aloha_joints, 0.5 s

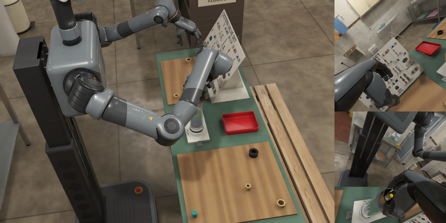R joints 55 32 -46 94 100 -98 -75, 481 -12 227, 0 -1 -100, -78 62 0, 42, tips 17 18 124, 26 76 125, 6 76 125, -13 41 66. L joints 1 46 4 127 45 -82 14, 515 334 252, 0 0 -100, -98 19 0, 50, tips 17 -13 124, 27 -80 125, 6 -80 125, -13 -41 66. Torso joints 777. Base. Camera 283 -1166 1310, 4 71 -70, 99 -14 -8
[0.019, 0.798, 0.067, 2.212, 0.778, -1.431, 0.243, 0.53, 0.017, -0.013, 0.124, 0.027, -0.080, 0.125, 0.006, -0.080, 0.125, -0.013, -0.041, 0.066, 0.964, 0.567, -0.801, 1.641, 1.754, -1.717, -1.301, 0.44, 0.017, 0.018, 0.124, 0.026, 0.076, 0.125, 0.006, 0.076, 0.125, -0.013, 0.041, 0.066, 0.777, 0.000, 0.000, 0.000]

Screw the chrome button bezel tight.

[0.020, 0.798, 0.066, 2.211, 0.778, -1.431, 0.243, 0.53, 0.017, -0.013, 0.124, 0.026, -0.081, 0.125, 0.006, -0.080, 0.125, -0.013, -0.040, 0.066, 0.875, 0.634, -0.766, 1.766, 1.676, -1.556, -1.052, 0.26, 0.020, 0.047, 0.116, 0.025, 0.059, 0.122, 0.006, 0.060, 0.120, -0.013, 0.041, 0.060, 0.777, 0.000, 0.000, 0.000]
